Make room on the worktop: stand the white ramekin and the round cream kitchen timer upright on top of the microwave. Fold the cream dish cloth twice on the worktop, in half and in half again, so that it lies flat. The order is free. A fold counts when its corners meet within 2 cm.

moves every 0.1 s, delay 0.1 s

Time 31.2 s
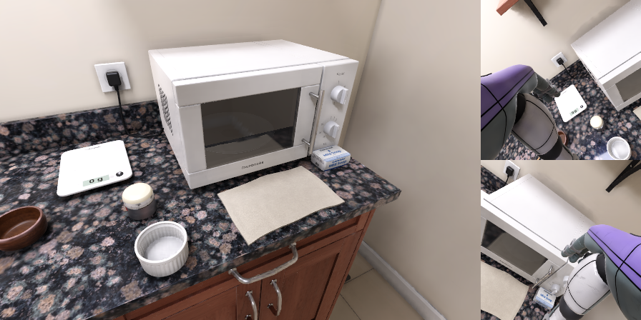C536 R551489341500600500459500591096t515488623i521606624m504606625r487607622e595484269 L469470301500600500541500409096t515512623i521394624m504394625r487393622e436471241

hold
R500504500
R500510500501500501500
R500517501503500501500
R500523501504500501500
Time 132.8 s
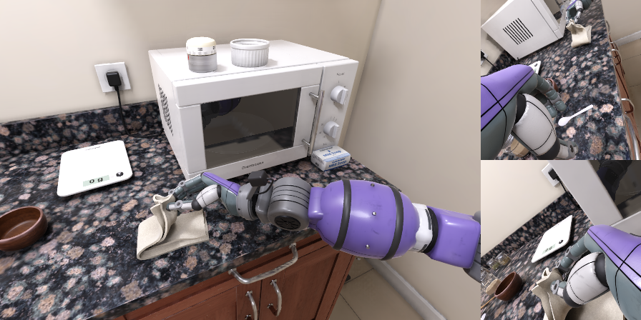C536 R467583331409529472471501596000t517544622i521560626m504556625r488553622e587568292 L364564270505600505435507425044t515483624i521423625m504424626r487423622e377533189

R507503501499500503500
R507502501499500503500
R508502501499500502500
R508502501499500502500
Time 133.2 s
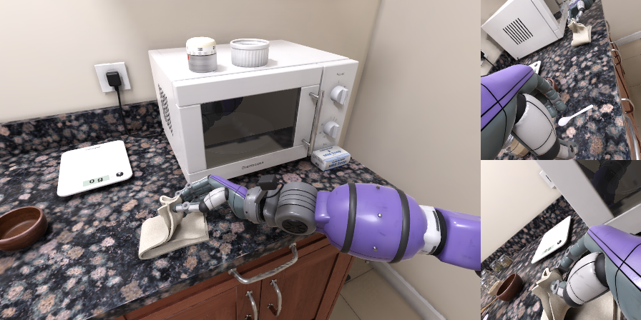C536 R469584331408526472471501596000t517544622i521560626m504556625r488553622e589567291 L364564270505600505435507425044t515483624i521423625m504424626r487423622e377533189

R507502500499500503500
R507502500
R506501500499500502500
R504501500
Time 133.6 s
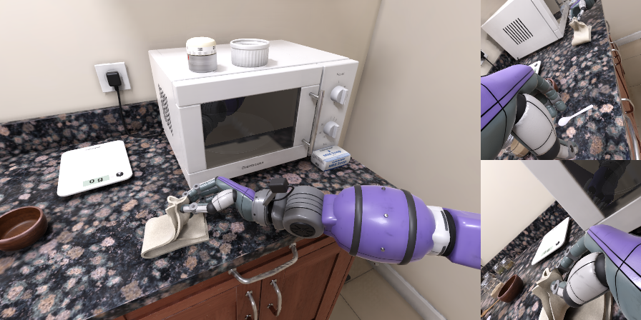C536 R473585331407522472471501596000t517544622i521560626m504556625r488553622e591565290 L364564270505600505435507425044t515483624i521423625m504424626r487423622e377533189

hold
hold
hold
R499499501
R499499503
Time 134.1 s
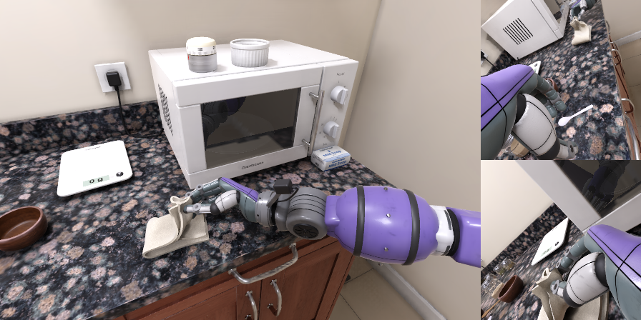C536 R474585332407521471471502596000t517544622i521560626m504556625r488553622e591564290 L364564270505600505435507425044t515483624i521423625m504424626r487423622e377533189

R499500503
R499501503
hold
R499500501t501519491
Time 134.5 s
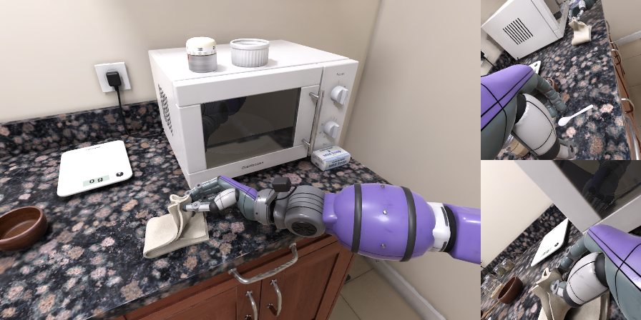C536 R473585333407521471471502596000t517544622i521560626m504556625r488553622e591564291 L364564270505600505435507425044t515483624i521423625m504424626r487423622e377533189

Rt500511495i499489496m500498498r500504500
Rt498494501i499500499m500507500r500509500
Rt498482503i500508500m500512501r500514500
Rt498480503i500509500m501512501r500510500
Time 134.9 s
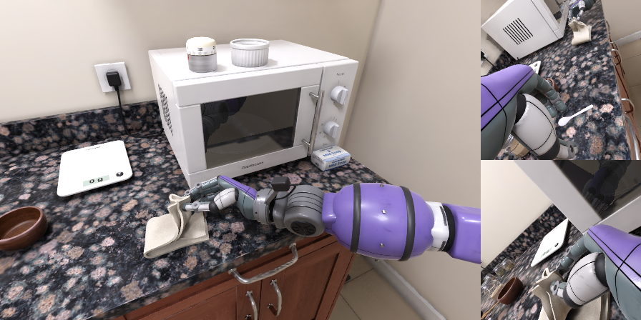C536 R473585333407521471471502596009t516538623i521562625m504563625r487561622e591564291 L364564270505600505435507425044t515483624i521423625m504424626r487423622e377533189

Rt499483501i500509500r500509500
Rt499493500i500504500m500503500
Rt500499500i500501500
Ri500499500
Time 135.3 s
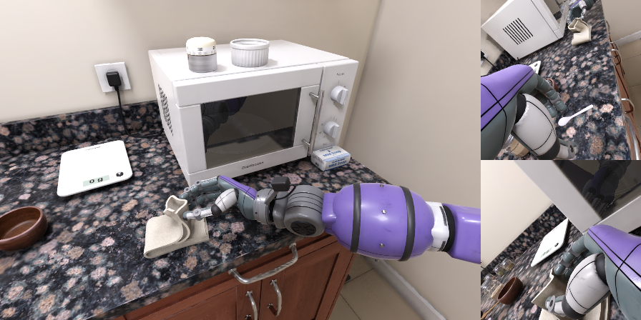C536 R473585333407521471471502596032t515523624i521570625m504570626r487570622e591564291 L364564270505600505435507425044t515483624i521423625m504424626r487423622e377533189

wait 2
R502501502t500496500i500504500m500503500r500504500
R504501503t500497500i500503500m500502500r500503500
R506500503t500493500i500507500m500507500r500507500
R507500503t500498500i500502500m500502500r500502500
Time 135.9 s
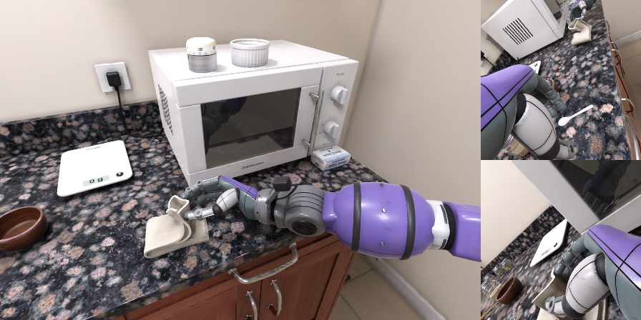C536 R474586334407521471471502596036t515521624i521572625m504572626r487573622e591562292 L364564270505600505435507425044t515483624i521423625m504424626r487423622e377533189

R508501503t500494500i500506500m500507500r500506500
R509501503t500498500i500501500m500501500r500501500
R511501504t500493500i500507500m500507500r500506500
R512500505t500493500i500507500m500507500r500507500
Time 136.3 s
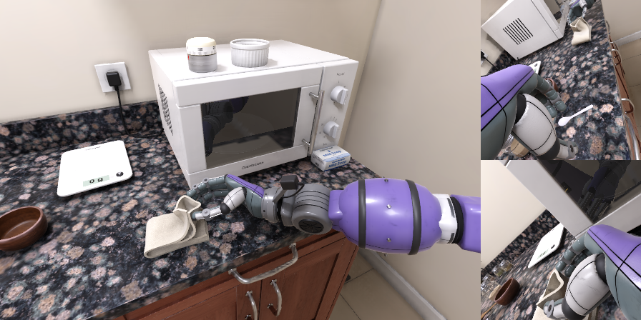C536 R478586335407521471471502596046t515516624i521577625m504578626r487578622e593557292 L364564270505600505435507425044t515483624i521423625m504424626r487423622e377533189

R513499506
R514498505
R514498505
R515497506
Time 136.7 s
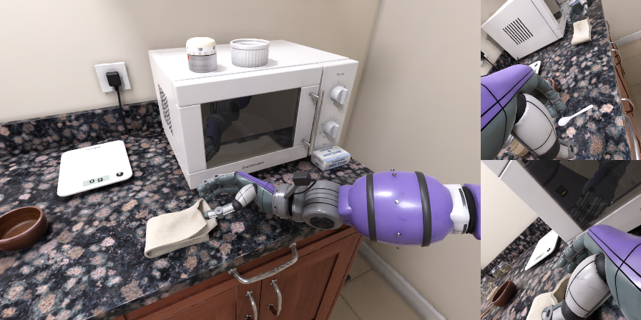C536 R484585337407521471471502596059t515510624i521584625m504584626r487585622e596551292 L364564270505600505435507425044t515483624i521423625m504424626r487423622e377533189

R514496506
R513496505
R511496504
R508495503
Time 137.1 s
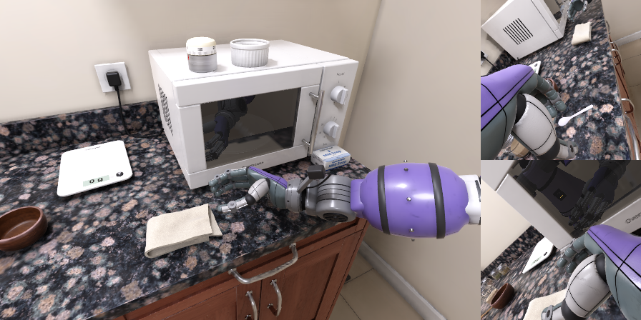C536 R489584339407521471471502596060t515510624i521584625m504585626r487585622e598547291 L364564270505600505435507425044t515483624i521423625m504424626r487423622e377533189

R504497501
hold
R500500500
hold
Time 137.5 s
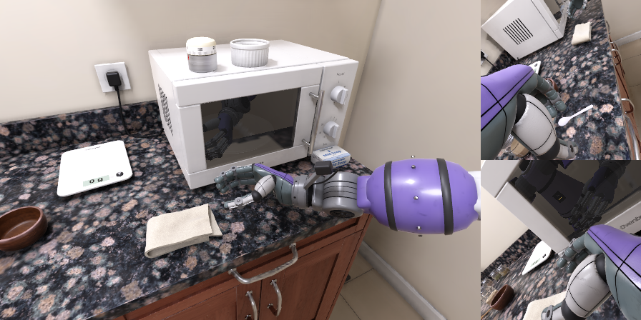C536 R491583340407521471471502596060t515510624i521584625m504585626r487585622e599546291 L364564270505600505435507425044t515483624i521423625m504424626r487423622e377533189

hold
R501497499500498500500
R503493498501496500500m500499500
R506488497501494500500
R508485496501493500500r500499500
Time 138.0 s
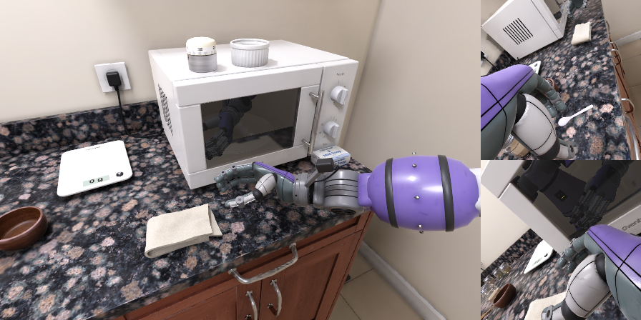C536 R492581339408521468467501594060t515510624i521584625m504584626r487585622e599543291 L364564270505600505435507425044t515483624i521423625m504424626r487423622e377533189

R510483496501491499500 L504500503500498500500
R512481497501489498500 L509501506501496500500
R516479497502488498500 L514502508501495501500
R519481496502487497500 L518502509501494501500
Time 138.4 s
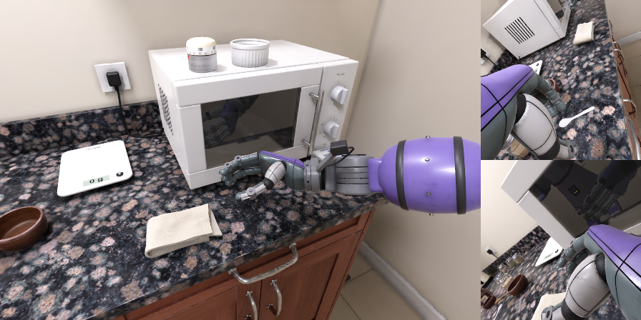C536 R496574337412523457456500590059t515509624i521584625m504584626r487584622e600538291 L366564271504600506437507423044t515483624i521423625m504424626r487423622e378533189

R523482497503487496500 L522503512501492500500
R527483498504488495500 L525504515501491500500
R530485498506488494500 L530504518501490501500
R530486499507488493500 L533504519502488501500
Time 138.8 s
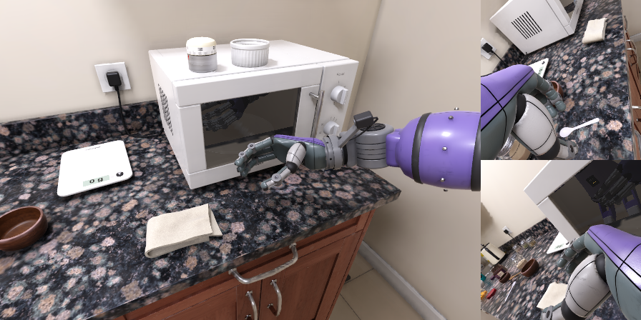C536 R508566335425531442439499579059t515509624i521584625m504584626r487584622e603533288 L376565277502600507447507415044t515483624i521423625m504424626r487423622e378534186

R532485501507488492500 L537504521502487502500
R533486503508489491500 L538504522502487502500
R532489505509490491500 L538503523503488502500
R530492506509490492500 L539504523503488502500e498499517
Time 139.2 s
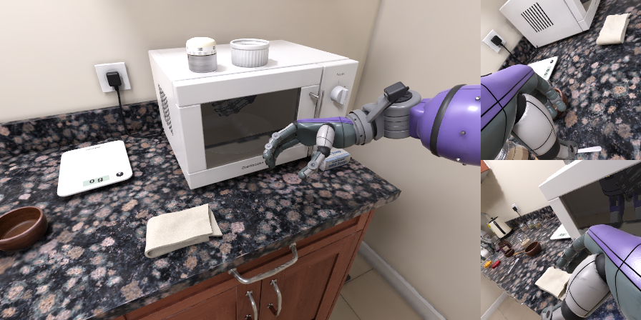C536 R520561335437545436428499570059t515509624i521584625m504584626r487584622e604531286 L390567285498600509462508408044t515483624i521423625m504424626r487423622e378534187

R524494507509491493500 L537505522503488502500
R522496508510491493500 L539505523503488502500
R520498508510492493500 L538506522502488502500
R520497508510492494500 L539505523503488503500
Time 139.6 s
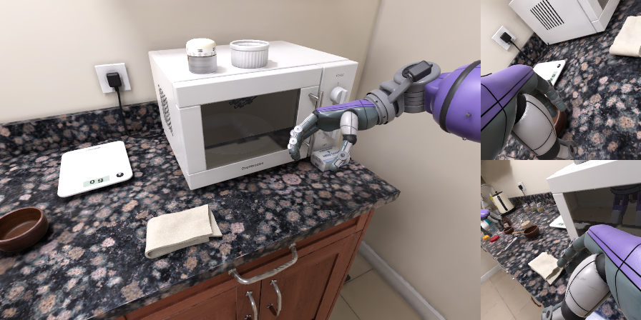C535 R536561343454562436418500557059t515509624i521584625m504584626r487584622e606530293 L411571299492599513481511402044t515483624i521423625m504424626r487423622e381537204

R520497508511493494500 L539505523503488504500e505502547
R519498508511493494500 L538504522503488505500
R518499508511492495500 L539504522503488505500
R518499508512492496500 L541505522503489505500
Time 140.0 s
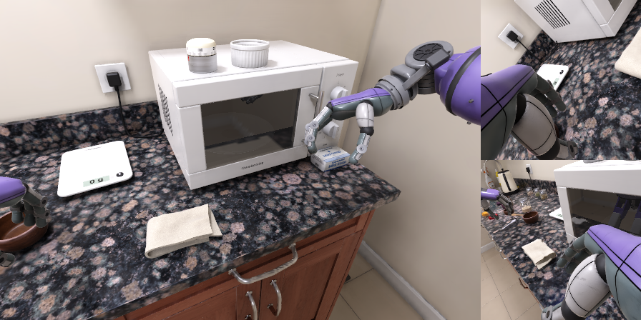C536 R543559342466575443413498549059t515509624i521584625m504584626r487584622e601527289 L425571306483598515497514401044t515483624i521423625m504424626r487423622e381537223

R517498507513493496500 L538505522502489505500
R516498506513493496500 L537506522502490505500e530501556
R516499505513493496500e502497497 L537507522502490506500
R515499505513494497500 L538507523502491506500
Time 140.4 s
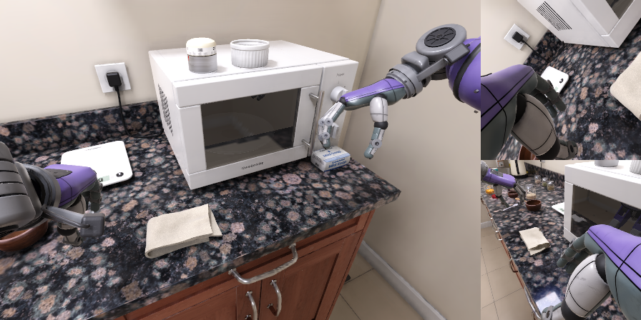C536 R550559345477586455408496539059t515509624i521584625m504584626r487584622e602527289 L441574315474596514511518402044t515483624i521423625m504424626r487423622e394538246

R513499504513494498500 L539507523502492505500
R511502503511495498500 L538511521501492505500
R509500503509496498500 L537509521502493505500
R507499502508497498500 L537510521501494505500
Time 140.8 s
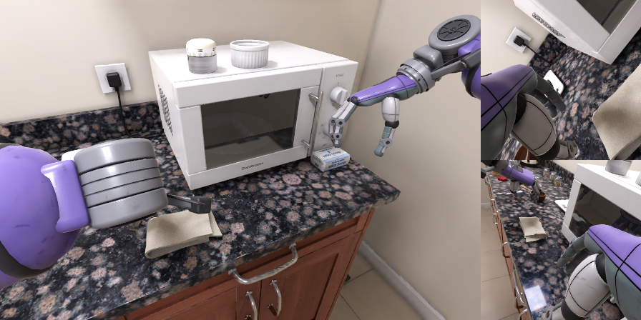C535 R558561352483594469405493529059t515509624i521584625m504584626r487584622e607528292 L459579328465593512524521405044t515483624i521423625m504424626r487423622e417542266

R505499501507498499500 L537512520501494505500e548503526
R504499501505498500500 L535513518501494505500
R503500501 L531513517501495505500
L527512516500496504500
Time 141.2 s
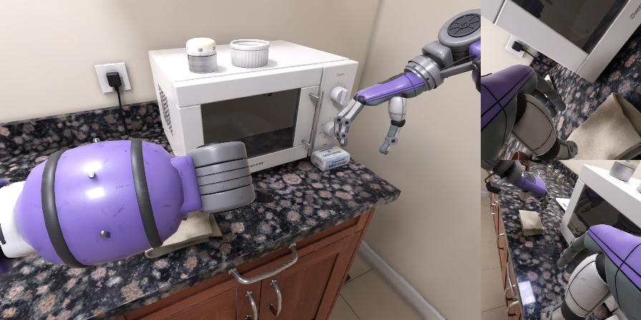C536 R558559348485596477404491527059t515509624i521584625m504584626r487584622e605527285 L470582332458590510529524407044t515483624i521423625m504424626r487423622e429542271

L522510513500497503500
L519508510501498502500
L514506508501499501500
L509504506500499501500
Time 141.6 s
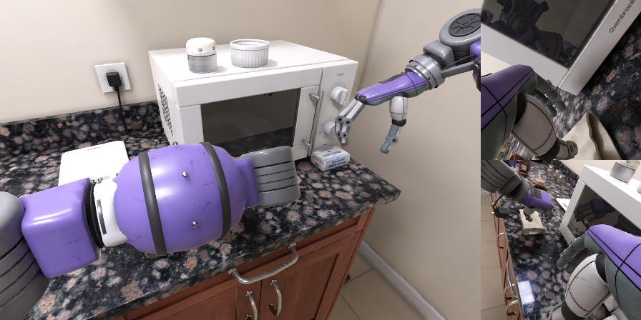C536 R559559348485596477404491526059t515509624i521584625m504584626r487584622e605527285 L480586337453588508533525409044t515483624i521423625m504424626r487423622e444544275

L504503503
hold
L500500500
hold
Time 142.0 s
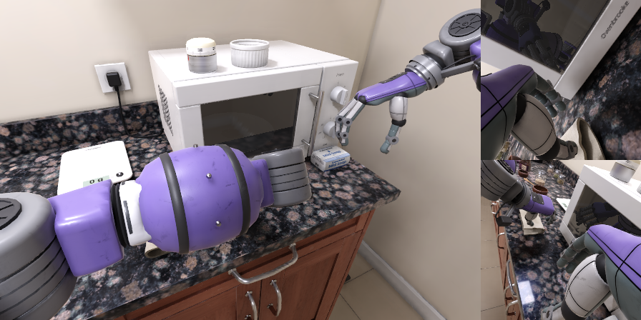C536 R558559348485596477404491527059t515509624i521584625m504584626r487584622e604527285 L483587339452587507533526409044t515483624i521423625m504424626r487423622e448545275

hold
L500502500
L500505500
L501507500
L502509500e502501500
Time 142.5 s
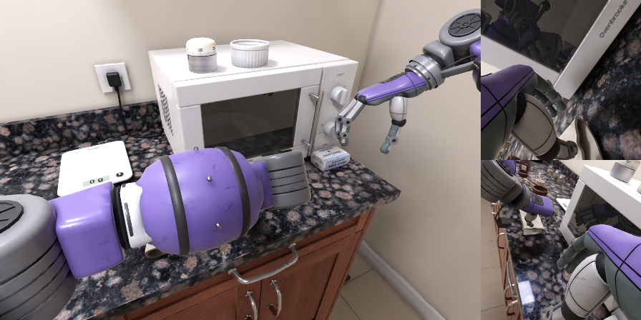C536 R558559348485596477404491527059t515509624i521584625m504584626r487584622e605527285 L483588339452588507533526409044t515483624i521423625m504424626r487423622e449545275

L502509500501501500500
L502509500
L501510500
L501510500e503510498
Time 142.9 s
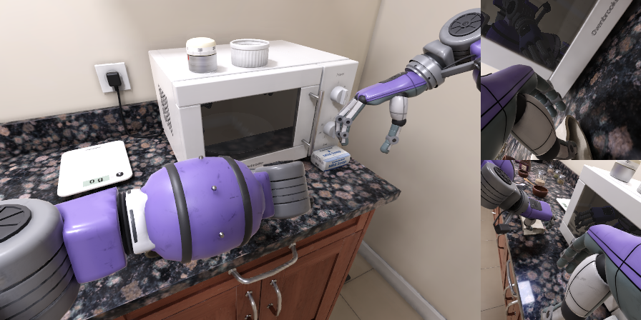C536 R558559348485596477404491526059t515509624i521584625m504584626r487584622e605527285 L484592339452587509532527409044t515483624i521423625m504424626r487423622e449546275

L502508500
L501505500e502510499
L500503500
L500501500
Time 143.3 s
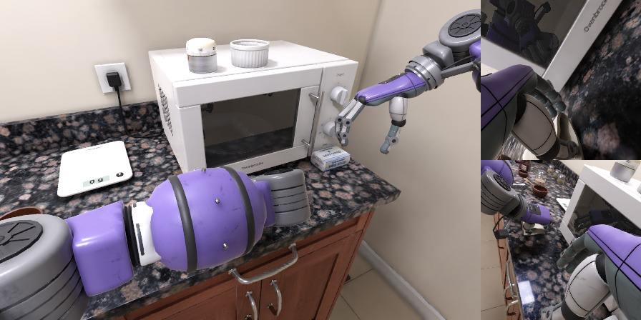C536 R558559348485596477404491527059t515509624i521584625m504584626r487584622e604527286 L484596339452587508533526409044t515483624i521423625m504424626r487423622e450551274

hold
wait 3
L500501500
hold
L500501500
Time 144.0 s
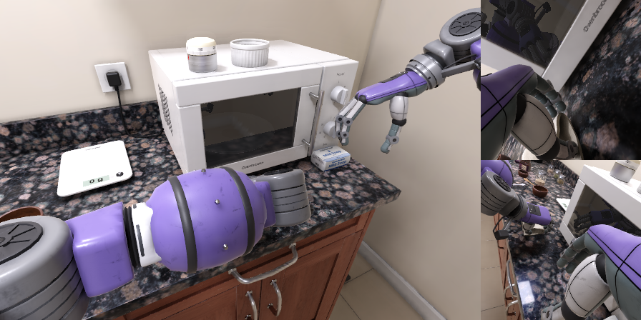C536 R559559348485596477404491527059t515509624i521584625m504584626r487584622e605527285 L484595339452587509532527409044t515483624i521423625m504424626r487423622e450551274

L500501500
L500502500
hold
L500501500
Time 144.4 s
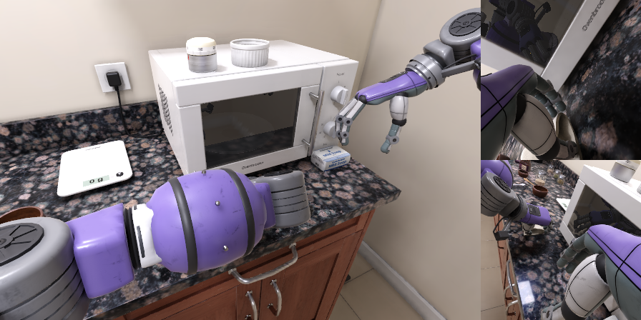C536 R559559348485596477404491527059t515509624i521584625m504584626r487584622e605527285 L484596339452587509532527409044t514483624i521423625m504424626r487423622e450551274

L501501500t501500500
L502501501
L503501501
L503501502
L504501502t502501500
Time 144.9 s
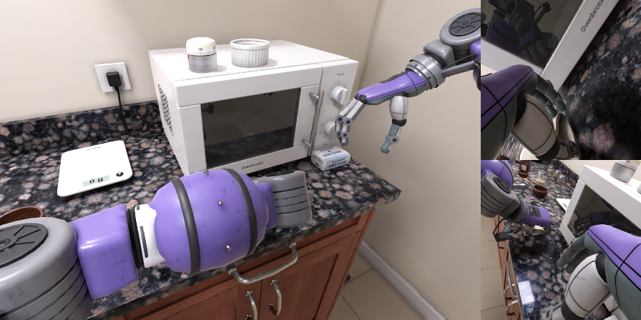C536 R559559348485596477404491527059t515509624i521584625m504584626r487584622e605527285 L485596339452587508532526409043t514482624i521423625m504424626r487423622e452551274

L505501502
L506500502t503501501
L506500503
L505501503
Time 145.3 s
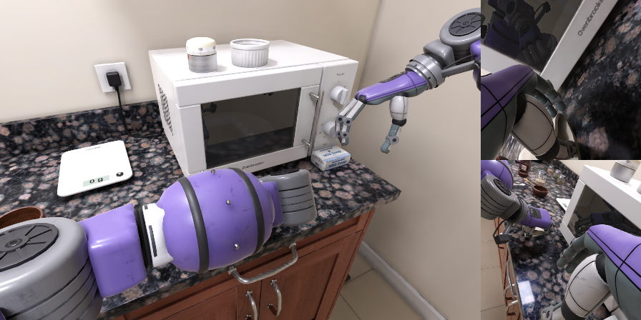C536 R559559348485596477404491527059t515509624i521584625m504584626r487584622e605527285 L487596340452587508532526409043t514482624i521423625m504424626r487423622e454551274

L505501502t503501500
L505501502
L505501502t504502500
L504501502
